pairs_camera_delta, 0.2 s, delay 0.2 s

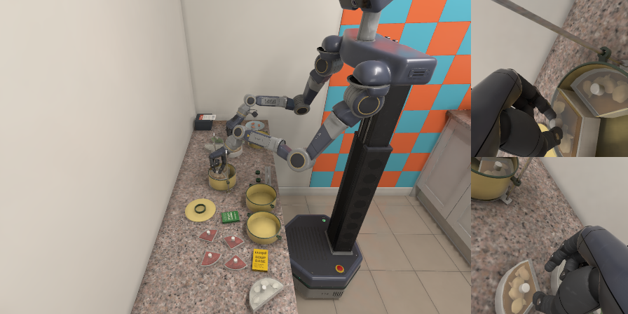R -6 -108 1454, 3 81 59, -88 30 -36, 16, tips 15 25 124, 15 69 126, 7 43 74, -10 40 66, -21 39 60. L -90 69 1231, -7 96 28, 96 14 -25, 2, tips 15 -35 123, 16 -60 124, 6 -45 62, -10 -42 56, -22 -42 51. Base. Camera 872, -3 -81 -58

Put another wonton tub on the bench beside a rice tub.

R: position x=+0 y=+0 z=+0 grip=-1 thumb thumb_x=+0 thumb_y=+0 thumb_z=+0 index index_x=+0 index_y=-1 index_z=+0 middle middle_x=+0 middle_y=+0 middle_z=+0 ring ring_x=+0 ring_y=+0 ring_z=+0 little little_x=+0 little_y=+0 little_z=+0 | L: position x=-1 y=-25 z=-18 rotation rx=-0.1 ry=+0.0 rz=+0.0 grip=-2 thumb thumb_x=+1 thumb_y=-11 thumb_z=-4 index index_x=+2 index_y=+11 index_z=-4 middle middle_x=+0 middle_y=+0 middle_z=+0 ring ring_x=+0 ring_y=-1 ring_z=-1 little little_x=+1 little_y=+1 little_z=+1 | base forward=+0 left=+0 turn_left=+0.0
